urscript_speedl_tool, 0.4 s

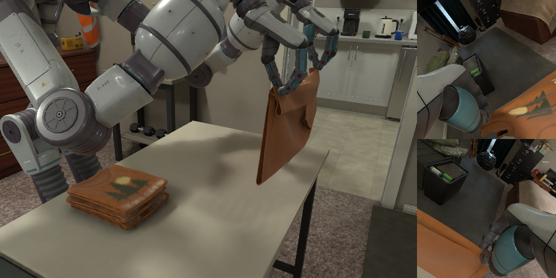R 164 175 730, 0 100 0, 88 0 -48, 0, tips 24 54 150, 32 71 154, 6 67 153. L 336 176 1041, 0 100 0, -88 0 48, 0, tips 21 -61 149, 26 -72 156, 6 -61 152. Base. Camera 515, 1 39 92, 100 -1 0

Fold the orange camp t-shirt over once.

speedl(in_tool([0.001, -0.002, 0.005, 0.00, 0.00, 0.00]), a=5) # right
rq_move(255) # right
set_thumb([0.000, 0.000, 0.000]) # right
set_index([0.000, 0.000, 0.000]) # right
set_middle([0.000, 0.000, 0.000]) # right
speedl(in_tool([0.000, 0.002, 0.005, 0.00, 0.00, 0.00]), a=5) # left
rq_move(255) # left
set_thumb([0.000, 0.000, 0.000]) # left
set_index([0.000, 0.000, 0.000]) # left
set_middle([0.000, 0.000, 0.000]) # left
set_base([0.000, 0.000, 0.000])
